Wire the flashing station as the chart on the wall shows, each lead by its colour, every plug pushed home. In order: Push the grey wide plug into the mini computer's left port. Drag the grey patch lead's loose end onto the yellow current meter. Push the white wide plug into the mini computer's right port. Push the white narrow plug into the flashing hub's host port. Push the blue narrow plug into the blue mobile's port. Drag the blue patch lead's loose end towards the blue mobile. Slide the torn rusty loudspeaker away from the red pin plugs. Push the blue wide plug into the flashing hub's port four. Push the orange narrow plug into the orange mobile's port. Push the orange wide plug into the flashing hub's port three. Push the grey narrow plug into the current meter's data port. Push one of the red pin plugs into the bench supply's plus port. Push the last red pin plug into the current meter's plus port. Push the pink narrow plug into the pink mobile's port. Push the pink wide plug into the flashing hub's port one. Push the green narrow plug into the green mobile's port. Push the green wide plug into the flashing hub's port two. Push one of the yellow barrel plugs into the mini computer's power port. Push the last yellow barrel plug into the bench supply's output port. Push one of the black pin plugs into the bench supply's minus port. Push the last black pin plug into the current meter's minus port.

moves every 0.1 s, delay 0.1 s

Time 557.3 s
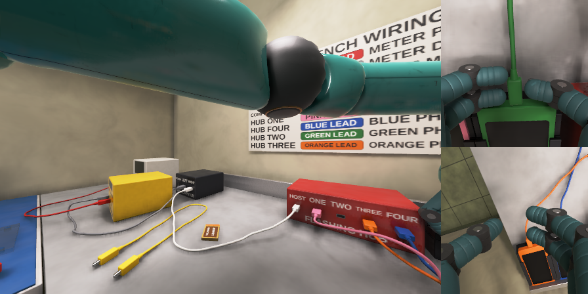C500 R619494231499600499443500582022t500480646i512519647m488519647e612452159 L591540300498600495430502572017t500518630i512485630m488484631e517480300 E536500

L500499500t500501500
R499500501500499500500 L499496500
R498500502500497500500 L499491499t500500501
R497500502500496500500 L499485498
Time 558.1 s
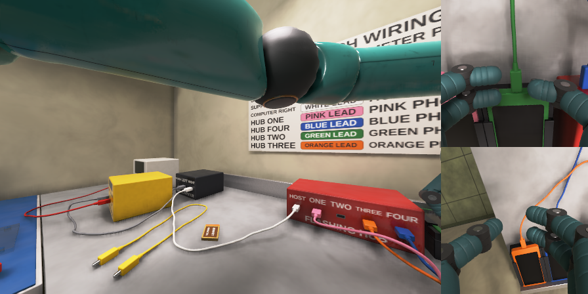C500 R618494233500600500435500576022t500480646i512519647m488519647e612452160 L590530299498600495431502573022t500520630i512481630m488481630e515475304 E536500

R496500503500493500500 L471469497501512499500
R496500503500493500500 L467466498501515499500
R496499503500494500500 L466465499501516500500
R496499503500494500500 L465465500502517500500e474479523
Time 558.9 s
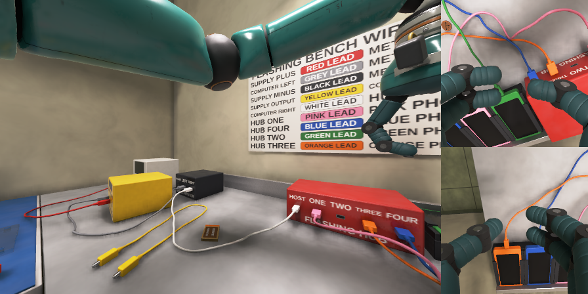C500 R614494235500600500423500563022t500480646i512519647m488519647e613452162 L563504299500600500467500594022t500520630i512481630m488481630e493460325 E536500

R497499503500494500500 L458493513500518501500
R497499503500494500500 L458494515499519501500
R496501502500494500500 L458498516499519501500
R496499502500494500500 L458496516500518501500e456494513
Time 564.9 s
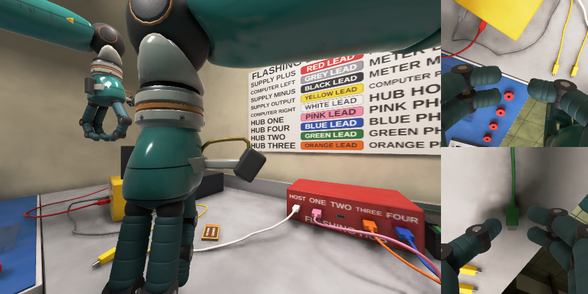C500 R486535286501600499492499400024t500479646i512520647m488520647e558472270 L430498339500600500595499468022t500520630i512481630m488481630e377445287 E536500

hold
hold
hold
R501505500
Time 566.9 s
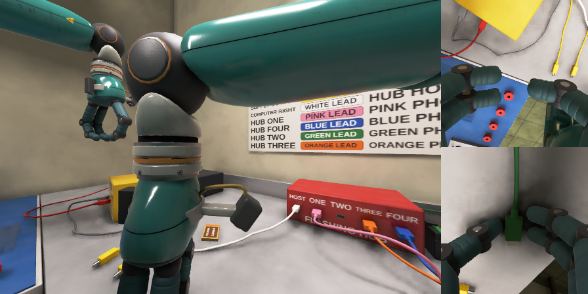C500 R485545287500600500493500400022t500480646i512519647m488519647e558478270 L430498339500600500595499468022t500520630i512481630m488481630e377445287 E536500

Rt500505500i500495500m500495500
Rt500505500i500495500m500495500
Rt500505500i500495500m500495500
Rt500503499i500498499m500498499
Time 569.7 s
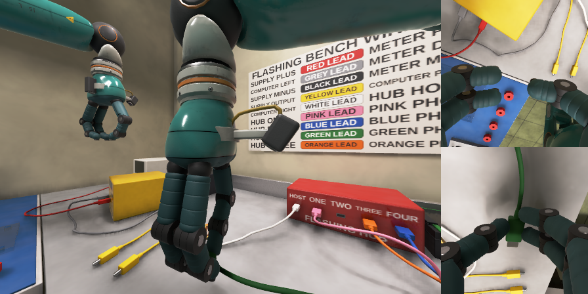C500 R495527290500600500451500413009t500487645i512512646m488514647e565467268 L430498339501600500595499468022t500520630i512481630m488481630e377445287 E536500

R517488507500519500500
R518491506499518500500e513491494
R519493506499518500500
R519495507500518500500
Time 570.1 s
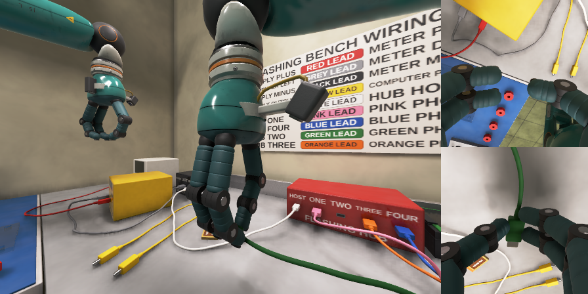C500 R504521293500600499427500432009t500487645i512512646m488514647e573463265 L430498339500600500595499468022t500520630i512481630m488481630e377445287 E536500

R519496508500518500500
R520496508500518499500
R521497507500518499500
R520496507500519500500
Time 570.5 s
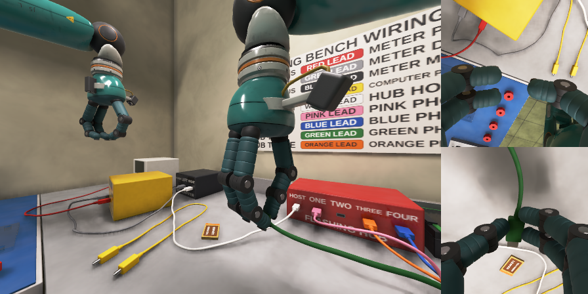C500 R511520296500600500413500452009t500487645i512512646m488514647e577462263 L430498339500600500595499468022t500520630i512481630m488481630e377445287 E536500

R519496507500519500500
R519496507500518500500
R520497506500518500500
R520496507500518500500e511494492
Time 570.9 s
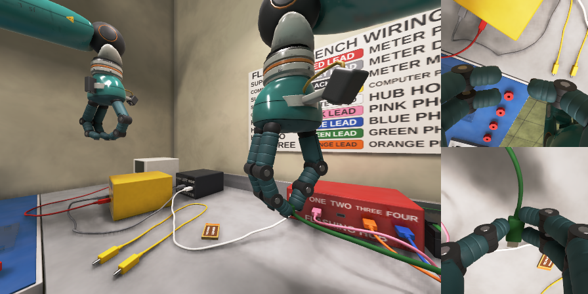C500 R520518299500600499402500478009t500487645i512512646m488514647e582461260 L430498339501600500595499468022t500520630i512481630m488481630e377445287 E536500

R519495508500518500500
R520497509500517500500
R523500511500516500500
R525502515500515500500
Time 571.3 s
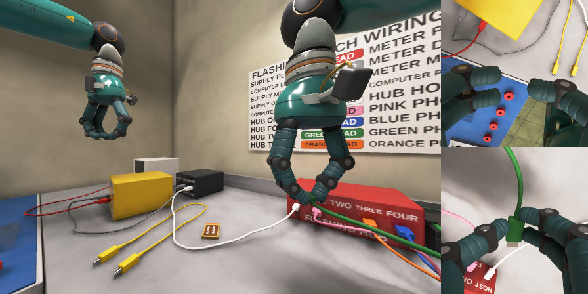C500 R529517303500600499400500505009t500487645i512512646m488514647e587459256 L430498339501600500595499468022t500520630i512481630m488481630e377445287 E536500

R525504518501514501500
R526505519501514501500
R528505519500514501500
R529504518500514501500e505502496
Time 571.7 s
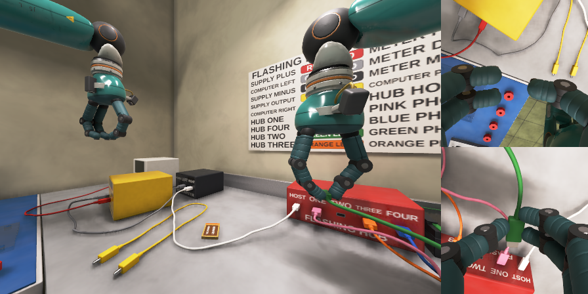C500 R540518311498600500404498527009t500487645i512512646m488514647e590461254 L430498339500600500595499468022t500520630i512481630m488481630e377445287 E536500

R528504517501513501500e505501496
R524506516501511500500e503503498
R518512513500509500500e501507501
R510515509
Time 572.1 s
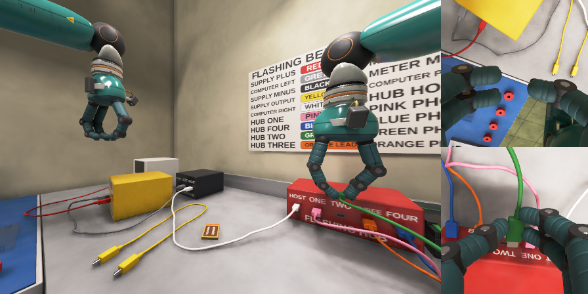C500 R552522318497600501411497545009t500487645i512512646m488514647e592464253 L430498339500600500595500468022t500520630i512481630m488481630e377445287 E536500

R505519505501501500500
R503521504
R502522504
R503519504
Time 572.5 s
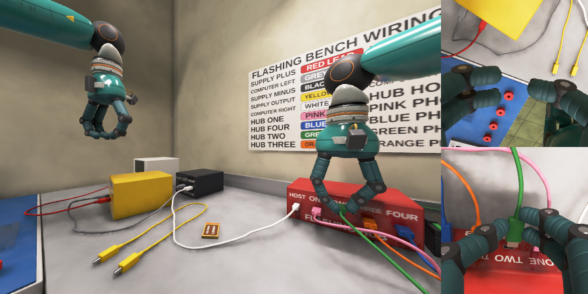C500 R555523319497600501411496546009t500487645i512512646m488514647e593462253 L431490337500600500595499468022t500520630i512481630m488481630e378438284 E536500

R503514504
R502509504
R501505502
R501502501
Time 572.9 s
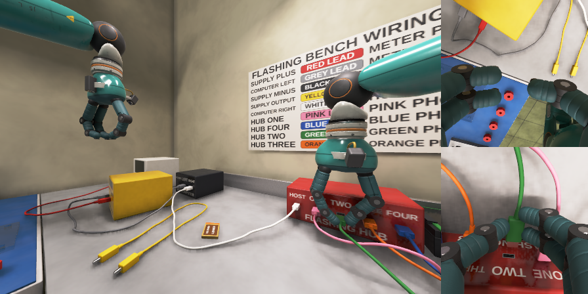C500 R555528320497600501411496546009t500487645i512512646m488514647e592464253 L431490337500600500595499468022t500520630i512481630m488481630e378438284 E536500

hold
hold
hold
R503499501501501501500
R506499503501502502500
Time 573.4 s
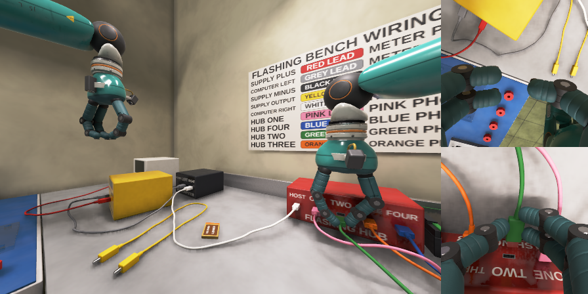C500 R556528320497600501411496546009t500487645i512512646m488514647e592464253 L431490337500600500595499468022t500520630i512481630m488481630e378438284 E536500

R506500504501501502500
R504500505
R503500503
R501500501
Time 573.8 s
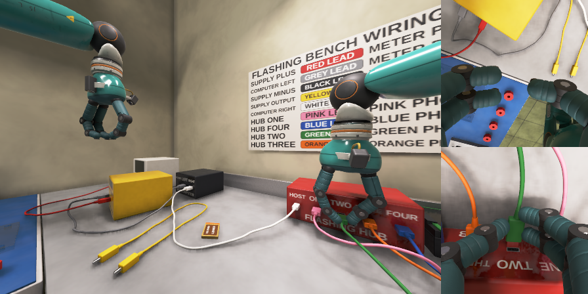C500 R558528322494600503412494547009t500487645i512512646m488514647e593465253 L431490337500600500595499468022t500520630i512481630m488481630e378438285 E536500

hold
hold
R499501500
hold
R500500501
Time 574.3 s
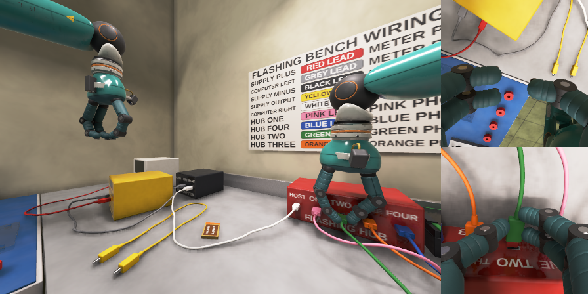C500 R558528322495600503412494547009t500487645i512512646m488514647e593465253 L431490337500600500595499468022t500520630i512481630m488481630e378438285 E536500

R501500501
R501500501
R501500502
R502500503
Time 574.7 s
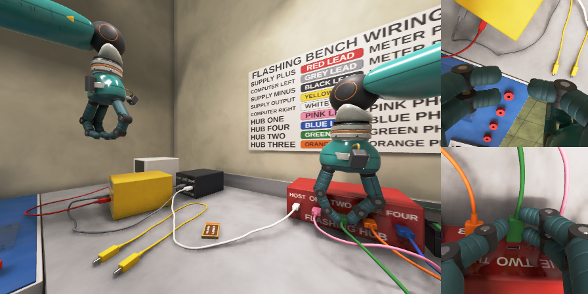C500 R558528323495600503412494547009t500487645i512512646m488514647e593465253 L431490337500600500595499468022t500520630i512481630m488481630e378438285 E536500

R503501503
R503500503
R504500503
R504500504
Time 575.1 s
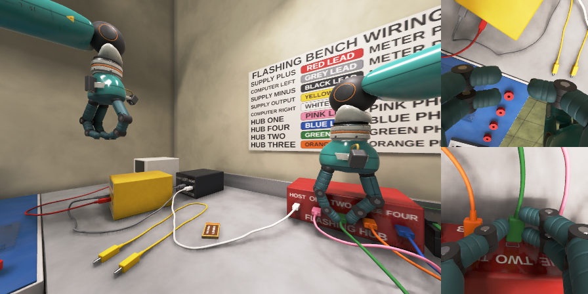C500 R559528323494600503412494547009t500487645i512512646m488514647e592466254 L431490337500600500595499468022t500520630i512481630m488481630e378438285 E536500

R504500505
R505500505
R506500506
hold
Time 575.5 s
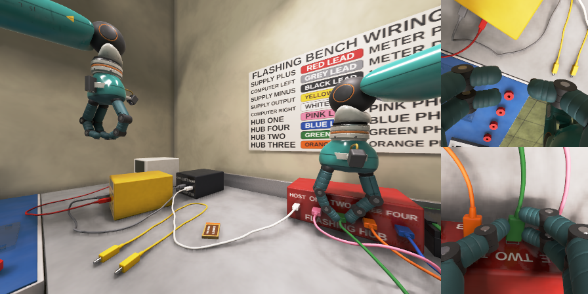C500 R560528324494600502412494547009t500487645i512512646m488514647e592466254 L431490337501600500595499468022t500520630i512481630m488481630e378438285 E536500

hold
hold
R504500504
R505501505
R505500506
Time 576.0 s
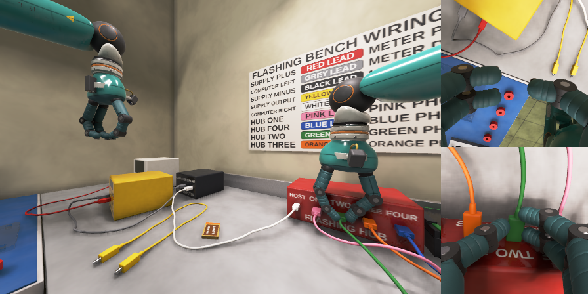C500 R560528325494600502412494546009t500487645i512512646m488514647e591466254 L431490337501600500595499468022t500520630i512481630m488481630e378438285 E536500

R506500507
hold
hold
R504500504
R502501501e502496498
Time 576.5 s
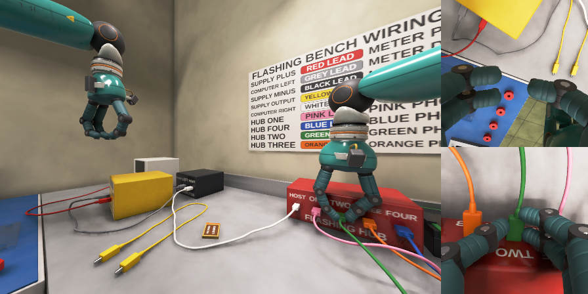C500 R560535327494600502412494547009t500487645i512512646m488514647e590473257 L430497339501600500595499468022t500520630i512481630m488481630e378445288 E536500

R500501499
R498501498
R498501498
hold
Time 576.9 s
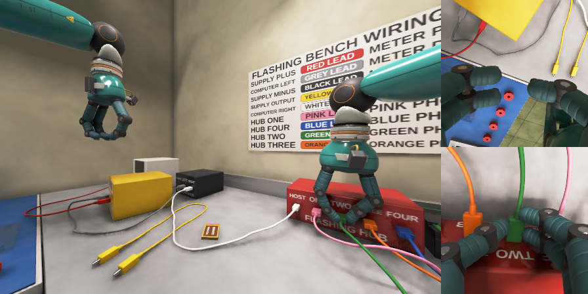C500 R559536326495600503412494547009t500487645i512512646m488514647e591473255 L430498339500600500595499468022t500520630i512481630m488481630e377445287 E536500

R499500498
hold
Rt500512495i500492497m500489496
Rt500508497i500496498m500493497
R499500499t500500499i500502500m500499499
Rt500494501i500506501m500504500
Rt500493501i500507501m500504500
Rt500494501m500504500
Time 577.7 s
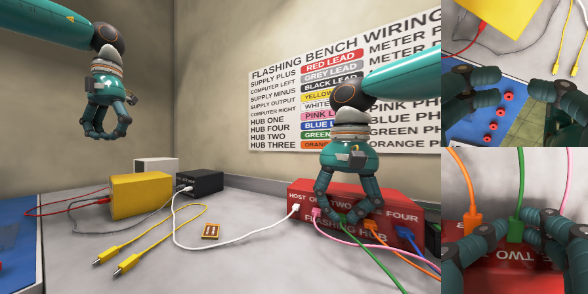C500 R559536326495600503412494547012t500485645i512513646m488516647e591473255 L430498339500600500595499468022t500520630i512481630m488481630e377445287 E536500

Rt500497500i500503500m500502500
hold
Rt500501500
hold
R501500501
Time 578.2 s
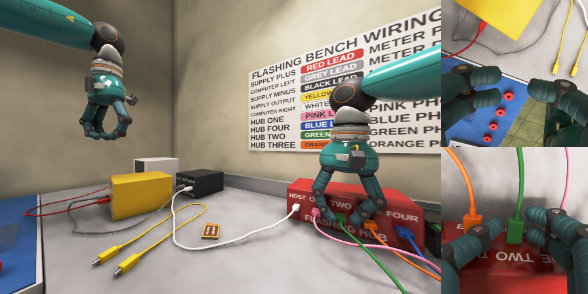C500 R559536326495600503412494547021t500480646i512519647m488519647e591473255 L430498339500600500595499468022t500520630i512481630m488481630e377445287 E536500

hold
hold
hold
R499497500
R499493499
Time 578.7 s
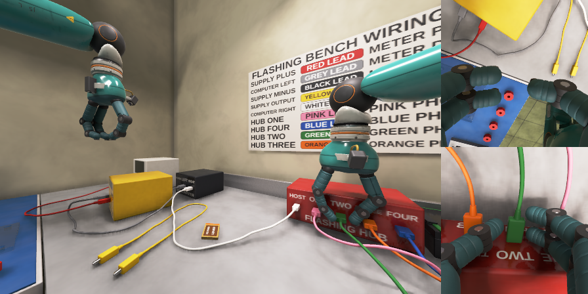C500 R559535326495600503412494547021t500481646i512519647m488519647e591472255 L430498339500600500595499468022t500520630i512481630m488481630e377445287 E536500

R500487499
R501482498
R500479498
R499478497
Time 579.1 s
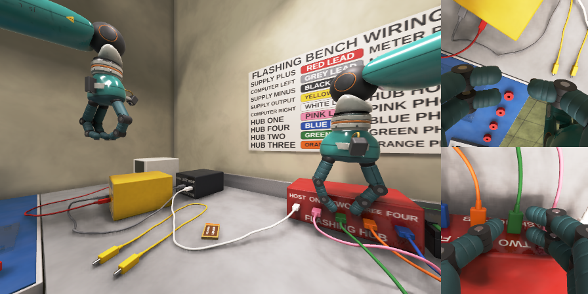C500 R559529325495600503412494547021t500481646i512519647m488519647e591470255 L430498339500600500595499468022t500520630i512481630m488481630e377445287 E536500

R501476491499500499500
R504471484e508480490
R507467478499499498500
R508463473498498498500
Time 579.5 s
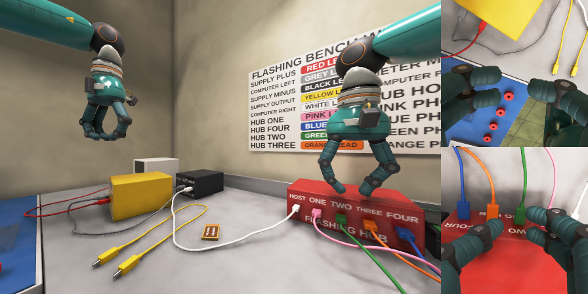C500 R560518320496600503412495547021t500481646i512519647m488519647e593464252 L430498339501600500595499468022t500520630i512481630m488481630e377445287 E536500

R510467470497498498500
R513470469498499498500
R517476466499499498500
R520483465499498499500e521489469
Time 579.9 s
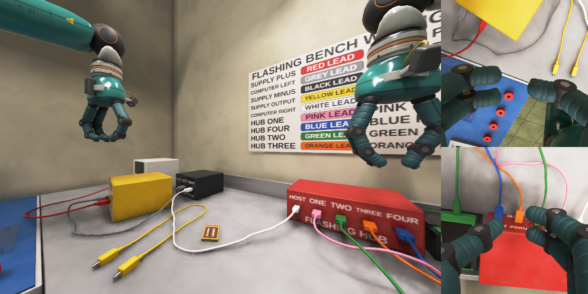C500 R566503305500600500411500545021t500481646i512519647m488519647e602455240 L430499339501600500595499468022t500520630i512481630m488481630e377445287 E536500

R522487464e521491467
R524489462499498500500e521494463
R525492462e520497461
R525492462500499500500
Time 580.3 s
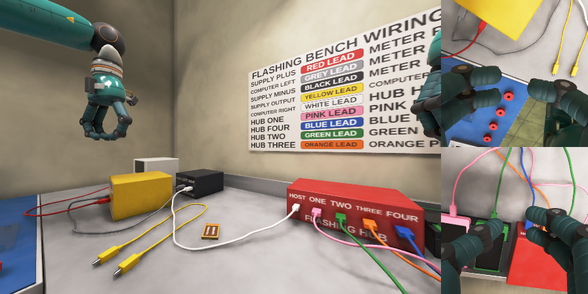C500 R575498291500600500410500543021t500481646i512519647m488519647e610452228 L430498339501600500595499468022t500520630i512481630m488481630e377445287 E536500

R524494462499499500500
R523494465499498500500
R518496472
R512498481
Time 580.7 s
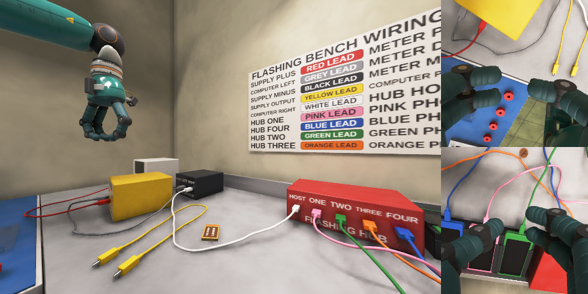C500 R586495273500600500409500541021t500481646i512519647m488519647e617452207 L430498339501600500595499468022t500520630i512481630m488481630e377445287 E536500

R506500491
hold
hold
hold
hold
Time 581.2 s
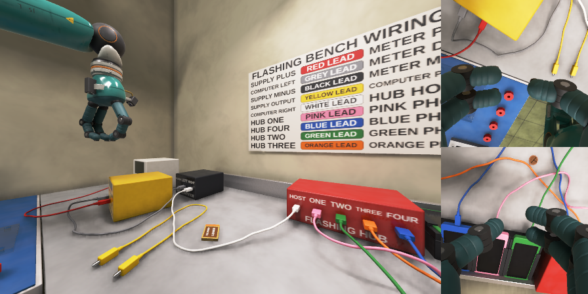C500 R588495271500600500409500540021t500481646i512519647m488519647e618452204 L430498339500600500595499468022t500520630i512481630m488481630e377445287 E536500

L501500500
L504500500500501500500 B500501502
L508500501 B499503505
L513500502500502500500 B498506508
L517500502500503500500 B497508510
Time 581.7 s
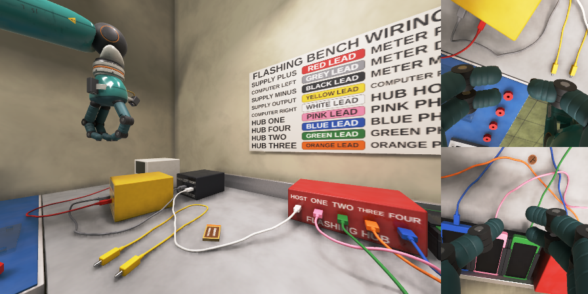C500 R587495271500600500408500540021t500481646i512519647m488519647e617452205 L432498339500600500594500467022t500520630i512481630m488481630e377445289 E536500

L521500502500503500500 B496509513
L525501502500503500500 B495510516
L530500502500503500500 B495512518
L531500501500504500500 B495513519
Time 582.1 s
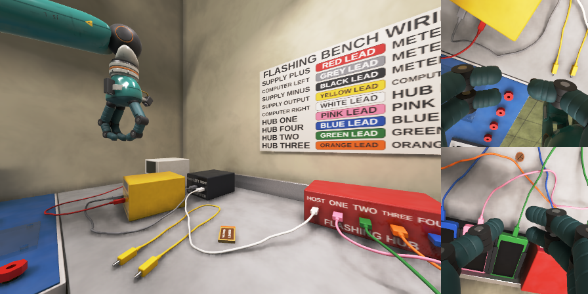C499 R592493271500600500408500539021t500481646i512519647m488519647e622449205 L444496338500600500593500464022t500520630i512481630m488481630e385444294 E536500

L533501501500504500500 B495514521
L535500501500504500500 B494514522
L536500500500504499500 B494514522
L534500499500505499500 B494514521
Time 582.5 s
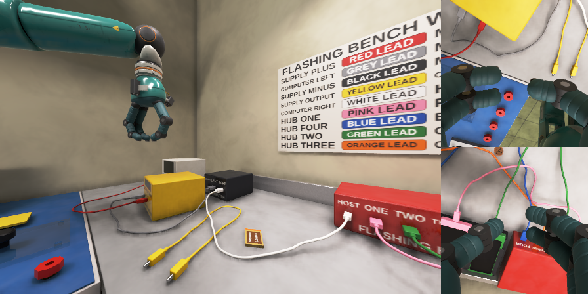C500 R588495270500600500408500539021t500481646i512519647m488519647e619451203 L456498337500600500591500459022t500520630i512481630m488481630e389450306 E536500

L533500499500504500500 B495514520
L531500498500504500500 B495513519
L528500498500504500500 B495511518
L524500498500503500500 B496510515
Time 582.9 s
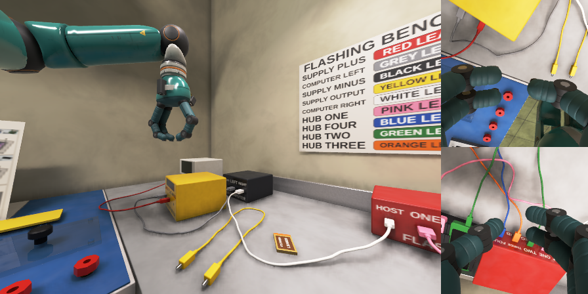C500 R589493270500600500409500541021t500481646i512519647m488519647e619449203 L472496339500600500587500451022t500520630i512481630m488481630e401453322 E536500

L521499497500502500500 B497508512
L516500499500502500500 B497506510
L511500499 B498505507
L506500498 B499503504
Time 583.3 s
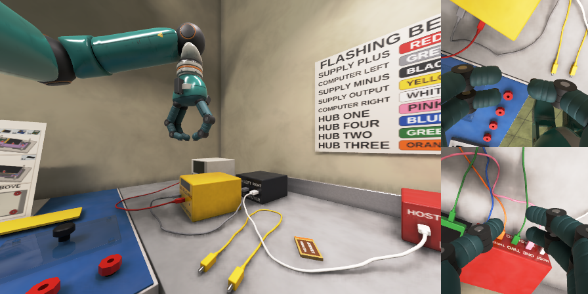C500 R591495268500600500408500540021t500481646i512519647m488519647e621451201 L482498335500600499586500449022t500520630i512481630m488481630e411457324 E536500

hold
hold
L500500500
hold
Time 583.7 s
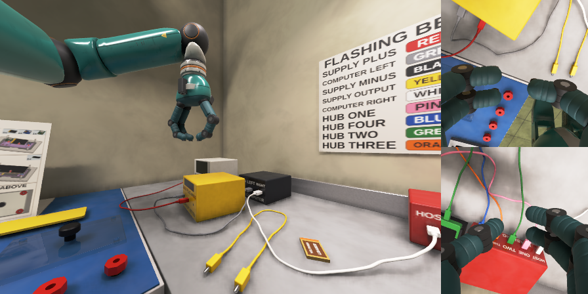C500 R591495267500600500408500540021t500481646i512519647m488519647e622451201 L485498335500600500586500448022t500520630i512481630m488481630e413457325 E536500

hold
hold
hold
L502502497
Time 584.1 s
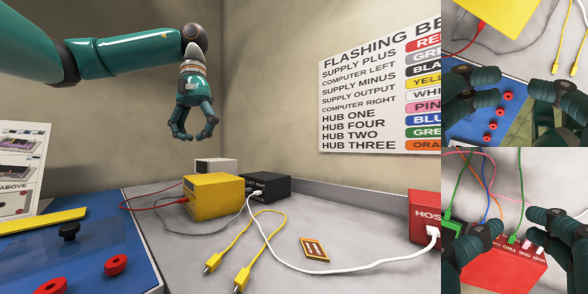C500 R591495267500600500408500540021t500481646i512519647m488519647e622451201 L484498335500600500586500448022t500520630i512481630m488481630e413457325 E536500

L504504493500501500500
L507506486500503500500
L509508481500504500500
L511510479500504500500
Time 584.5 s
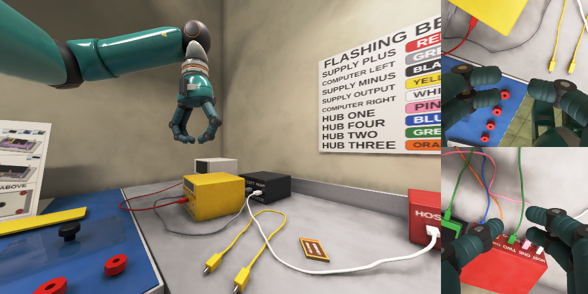C500 R591495267500600500408500540021t500481646i512519647m488519647e622451201 L487500329500600500584500445022t500520630i512481630m488481630e415458326 E536500

L513511478500504500500
L512512477500504500500
L512513476500504499500
L512513476500505499500
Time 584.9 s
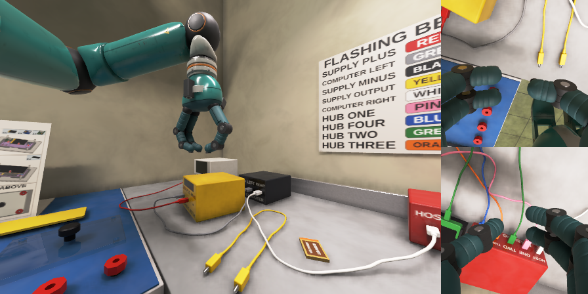C500 R591495267500600500408500540021t500481646i512519647m488519647e621451201 L492505321500600500581500441022t500520630i512481630m488481630e419460329 E536500

L512512477499505500500
L512511478499504500500
L511510479500503500500
L508508485500503500500
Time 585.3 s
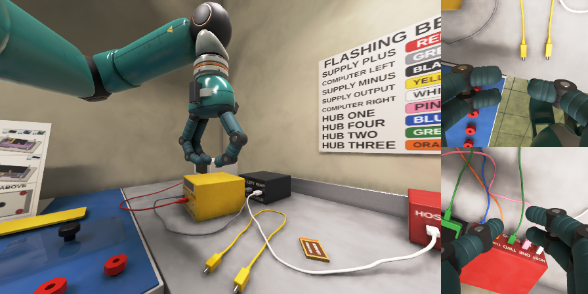C500 R591495267500600500408500540021t500481646i512519647m488519647e621451201 L498510309500600500576500435022t500520630i512481630m488481630e428463333 E536500

L505505491
Le502498500
L500501499
hold
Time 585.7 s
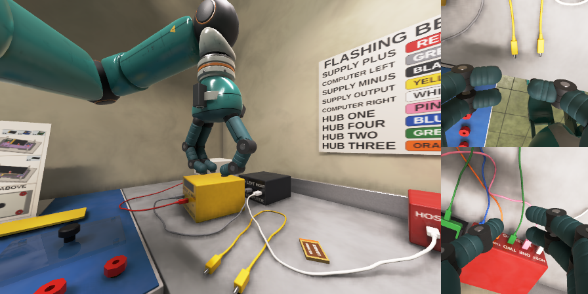C500 R591495267500600500408500540021t500481646i512519647m488519647e621451200 L499512307500600500575500434022t500520630i512481630m488481630e430464333 E536500

hold
Li500500501
Lt500506506i500494506m500494506
Lt500521514i500477515m500477515
Lt500542517i500458517m500458517
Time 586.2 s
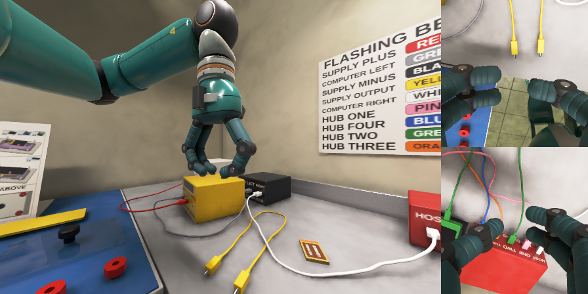C500 R591495267500600500408500540021t500481646i512519647m488519647e621451200 L499513307500600500575500434024t500521631i512480632m488480632e430464333 E536500

Lt500546510i500453510m500453510
Lt500532503
Lt500518498i500483498m500483498
hold
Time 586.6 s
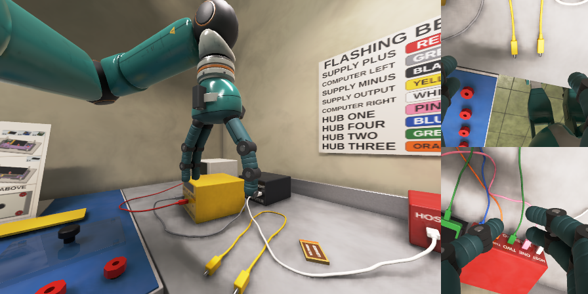C500 R591495267500600500408500540021t500481646i512519647m488519647e621451200 L499513307500600500575500434118t500568647i512432648m488432648e430464333 E536500

hold
L500502500t500497499i500503499m500503499
L500504500t500488500i500512500m500511500
L500508500m500511500
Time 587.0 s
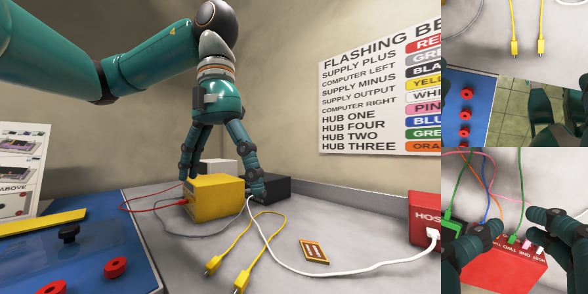C500 R591495267500600500408500540021t500481646i512519647m488519647e621451200 L499514307500600500575500434122t500570646i512431647m488431647e430465333 E536500

L500512501t500490500i500511500m500511500
L500514501t500493499i500510499m500511499
L499515501t500494499i500510499m500511499
L499514501t500495500i500511500m500511500
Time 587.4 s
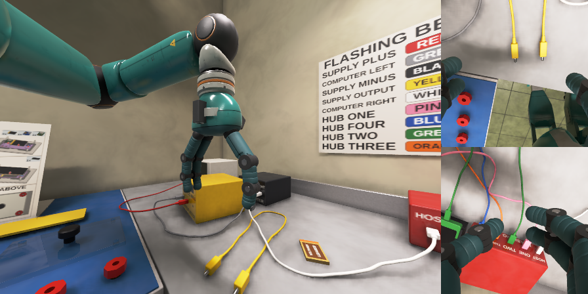C500 R591495267500600500408500540021t500481646i512519647m488519647e621451200 L499519307500600500575500434098t500559646i512444647m488444647e430467333 E536500

L499514502t500494500i500512500m500513500
L499513501t500493500i500512500m500513500
L499514500t500492500i500512500m500512500
L500514500t500491500i500512500m500512500
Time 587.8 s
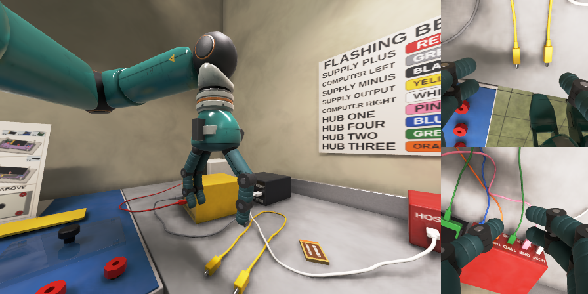C500 R591495267500600500408500540021t500481646i512519647m488519647e621451200 L498525308500600500575500434077t500552646i512457647m488458646e429470333 E536500

L500515500t500491500i500512500m500512500
L500516500t500491500i500512500m500512500
L500516500t500491500i500512500m500512500
L500515500t500489500i500512500m500512500
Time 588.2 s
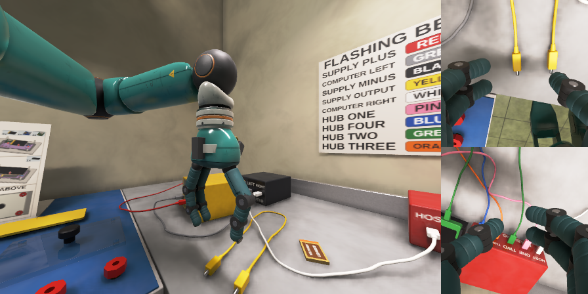C500 R591495267500600500408500540021t500481646i512519647m488519647e621451200 L498532308500600500575500434054t500542646i512471647m488472646e428473334 E536500

L500513499501501499500t500488500i500507500m500505500
L499509499t500488500i500505500m500505500
L499504500500500500500t500488500i500504500m500503500
Lt500496500i500501500m500501500
